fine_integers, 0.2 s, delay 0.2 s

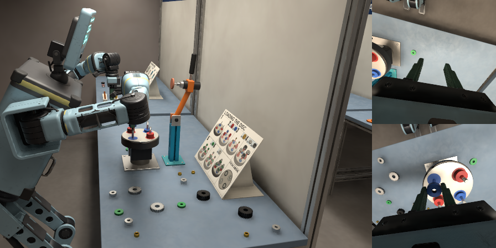R 420 37 224, 0 0 -100, 1 100 0, 34. L 349 357 262, 0 0 -100, 0 100 0, 52. Base. Camera 247 -1392 719, 27 91 -32, 96 -27 6
42048,3733,22416,92,31405,-35,3421,34879,35726,26215,-67,-31399,-55,5174,0,0,0

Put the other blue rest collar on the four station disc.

42033,3809,21715,103,31399,-25,15,34874,35719,26216,-68,-31398,-55,5174,-8,9,0
